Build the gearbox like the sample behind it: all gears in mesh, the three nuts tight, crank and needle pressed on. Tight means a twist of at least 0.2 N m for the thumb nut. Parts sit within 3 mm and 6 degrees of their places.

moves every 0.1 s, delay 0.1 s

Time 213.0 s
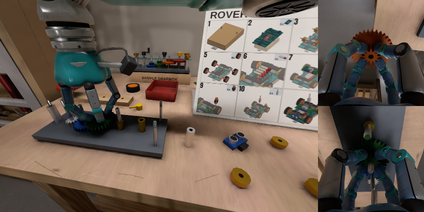C531 R468537301499600501415500447018t500484622i516500622m500516623r484500623e540481298 L397511303500600500574500567019t500516623i516500623m500484623r484500622e359467242 E495531

R500500499t499515492m494477486 Lt501490495i484498492m505518490r514494493
R500501499t499515492i481500490m494477486 Lt501490495i484498492m505518490r514494493
R500501499t499515492m494477486 Lt501490495i484498492m505518490r513494493
R500501500t499515492m494477486 Lt501490495i484498492m505518490r513494493
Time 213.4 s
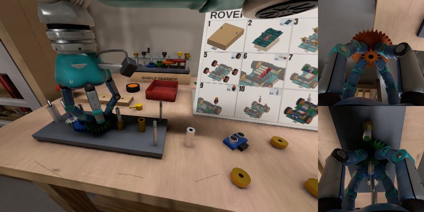C531 R468537301499600501415500447018t500484622i516500622m500516623r484500623e541482298 L397511303500600500574500567019t500516623i516500623m500484623r484500622e359467242 E495531

R500500500t499515492m494477486 Lt501490495i484498492m505518490r513494493
R500500500t499515492m494477486 Lt501490495i484498492m505518490r513494494
Rt499515492m494477486 Lt501490495i484498492m505518490r513494494
Rt499515492m494477486 Lt501490495i484498492m505518490r513494494
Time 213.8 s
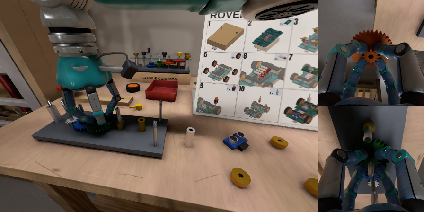C531 R468538302499600501415500447018t500484622i516500622m500516623r484500623e540482298 L397511303500600500574500567019t500516623i516500623m500484623r483500622e359467242 E495531

R500499499t499515492m494477487 Lt501490495i484498492m505518490r514494494
Rt499515492m494477487 Lt501490495i484498492m505518490r514494494
Rt499515492m494477486 Lt501490495i484498492m505518490r514494493
Rt499513494i484500492m495479489r522500487 Lt501490495i484497492m505518490r514494493
Rt500506497i493500497m497491496r510500495 Lt501490495i484498492m505518490r514494493
Rt500499500i501500500m500501500r499500500 Lt501490495i484498492m505518490r514494493
Rt500498500i502500500m500502500r498500500 Lt501490495i484498492m505518490r514494493
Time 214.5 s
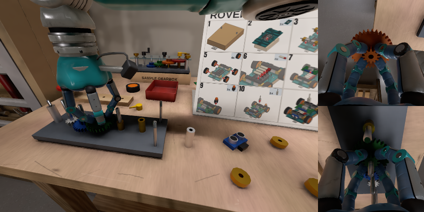C531 R468538301499600501415500447020t500483623i517500623m500517623r484500623e541482298 L397511303500600500574500567019t500516623i516500623m500484623r484500623e359467242 E495531

Rt500497500i503500500m500502500r498500500 Lt501490495i484498492m505518490r514494493
Rt500497500i503500500m500503500r497500500 Lt501490495i484498492m505518490r514494493
Rt500492500i508500500m500509500r491500500 Lt501490495i484498492m505518490r514494493
Ri508500500m500510499r489500499 Lt501490495i484498492m505518490r514494493
Rm500510499r490500499 Lt501490495i484498492m505518490r514494493
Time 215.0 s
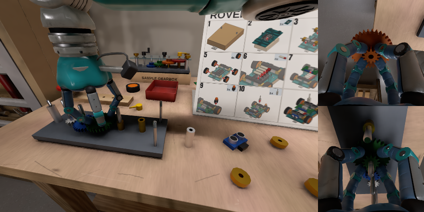C531 R468538301499600501415500447032t500476623i523500623m500522623r478500623e541482298 L397511303500600500574500567019t500516623i516500623m500484623r484500623e359467242 E495531

Rm500505500r495500500 Lt501490495i484498492m505518490r514494493
Ri502500501m500500501r500500501 Lt501490495i484498492m505518490r514494493
Ri500500501m500500501r500500501 Lt501490495i484498492m505518490r514494493
Rt500507498i490500497m500490497r510500497 Lt501490495i484498492m505518490r514494493
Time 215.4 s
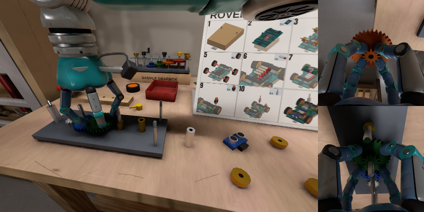C531 R468538301499600501415500447042t500473623i527500623m500528623r471500623e541482298 L397511303500600500574500567019t500516623i516500623m500484623r484500623e359467242 E495531

R500497499t500514495i480500492m500481492r519500492 Lt501490495i484498492m505518490r514494493
R500494500t500499501i502500501m500500501r500500501 Lt501490495i484498492m505518490r514494493
R500488500i509500503r494500503 Lt501490495i484498492m505518490r514494493
R500483499t500491503i511500504m500510504r491500504 Lt501492496i485498492m505520488r512494494
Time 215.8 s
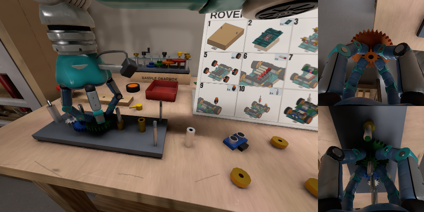C531 R468537302499600501415500447028t500479622i520500621m500521621r479500621e541482298 L397511303500600500574500567015t500514622i515500622m500486622r485500622e359467242 E495531

R499480499t500496501i505500501m500504501r496500501 Lt500492496i486500492m500515492r515500492
R499479499t500499500
R500480500
R500482500
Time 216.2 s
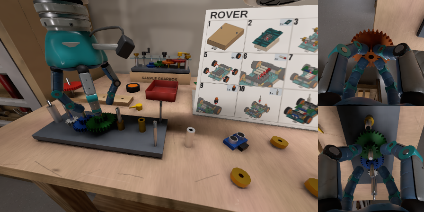C531 R467529301499600501415500447040t500473623i527500623m500527623r473500623e540478298 L397511303500600500574500567014t500514621i514500622m500486622r485500622e359467242 E495531

R500486499
R501490499
R501494499
hold
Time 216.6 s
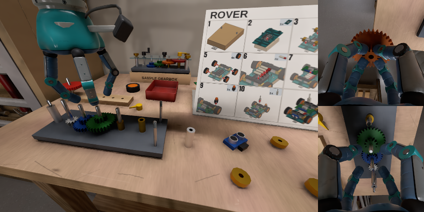C531 R468524302499600501415500447040t500473623i527500623m500527623r473500623e540475299 L397511303500600500574500567014t500514621i514500622m500486622r485500622e359467242 E495531

hold
R503497499t500501500i499500500m500499500r501500500
R507497498t500506498i492500497m500492497r508500497
R514495496500502500500t500503500i496500500m500497500r504500500
R521493494500503500500t500504499i493500498m500494498r507500498
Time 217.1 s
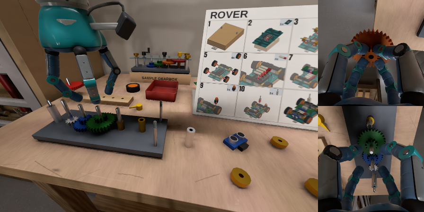C531 R469524301499600501415500447036t500475623i525500623m500525623r475500623e542475299 L397511303500600500574500567014t500514621i514500622m500486622r485500622e359467242 E495531

R529492494499504500500t500509497i486500495m500486495r514500495
R535492495499505499500t500502499i497500499m500497499r503500499
R537492496499506499500t500506498i492500497m500492497r508500497e534496508
R537492496500507499500t500495503i508500504m500508504r492500504
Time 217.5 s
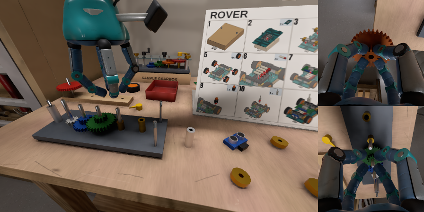C531 R481521299499600501412500452019t500482621i515500620m500515620r486500620e553475303 L397511303500600500574500567014t500514621i514500622m500486622r485500622e359467242 E495531

R537493496500508499500
R538493497499509500500t500495502i508500503m500508503r492500503
R539494498499510500500
R539496498500511499500
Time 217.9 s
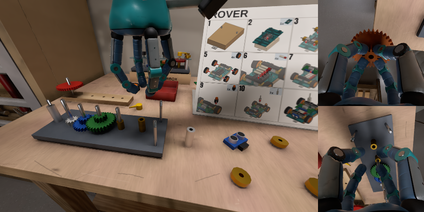C531 R497519298500600500407500463030t500478623i521500623m500521623r479500623e569474305 L397511303500600500574500567014t500514621i514500622m500486622r485500622e359467242 E495531

R539495499500512499500
R539493499500512500500
R539494500500512500500
R540495501500512500500
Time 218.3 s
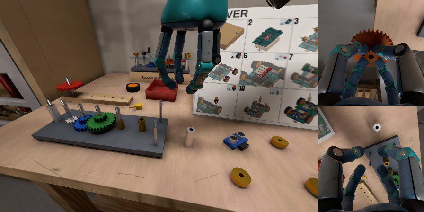C531 R514517298500600500402500480032t500478623i523500623m500523623r478500623e586474303 L397511303500600500574500567014t500514621i514500622m500486622r485500622e359467242 E495531

R540495501499511499500
R539495500499511499500
R540497499500512500500
R540499498500512500500
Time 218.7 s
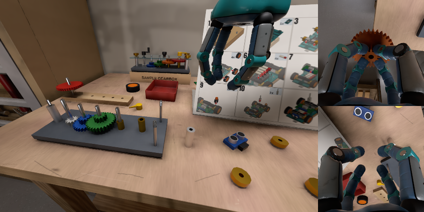C531 R532516298500600500400500498032t500478623i523500623m500523623r478500623e603473298 L397511303500600500574500567014t500514621i514500622m500486622r485500622e359467242 E495531

R539500496500512500500
R538499494500512500500
R538498493500512499500
R539497493500511499500
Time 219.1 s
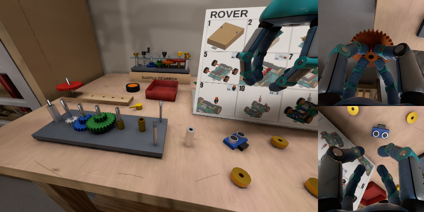C531 R549516297500600500401500517032t500478623i523500623m500523623r478500623e620472287 L397511303500600500574500567014t500514621i514500622m500486622r485500622e359467242 E495531

R539498493500511500500
R538498493500512500500
R538498493500512500500
R539498493500512500500
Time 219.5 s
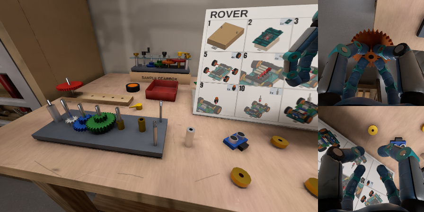C531 R566516294500600500406500534032t500478623i523500623m500523623r478500623e635467271 L397511303500600500574500567014t500514621i514500622m500486622r485500622e359467242 E495531

R539498493500512500500
R539497493500511500500
R538498494500511499500
R538499494500510499500
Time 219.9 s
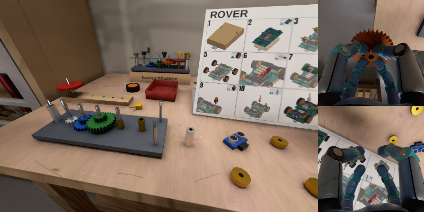C531 R583515292500600500413500550032t500478623i523500623m500523623r478500623e644457252 L397511303500600500574500567014t500514621i514500622m500486622r485500622e359467242 E495531

R537501495500509500500
R537502496500509500500
R537503495500509500500
R538503493500508500500
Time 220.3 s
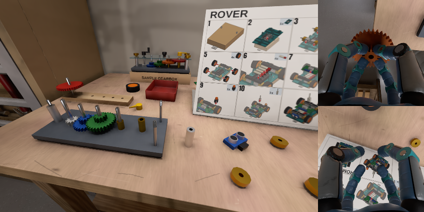C531 R599516290500600500422500562032t500478623i523500623m500523623r478500623e644446235 L397511303500600500574500567014t500514621i514500622m500486622r485500622e359467242 E495531

R538502494500508500500
R537501495500508500500
R537501495500508499500
R536501495500508499500
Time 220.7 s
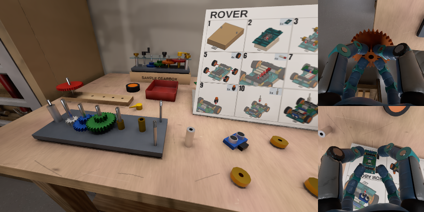C531 R616518287500600500430500571032t500478623i523500623m500523623r478500623e641438225 L397511303500600500574500567014t500514621i514500622m500486622r485500622e359467242 E495531

R535503495500508500500e498495490
R533505494500507500500e499498492
R528507495500505500500
R522510496500504500500
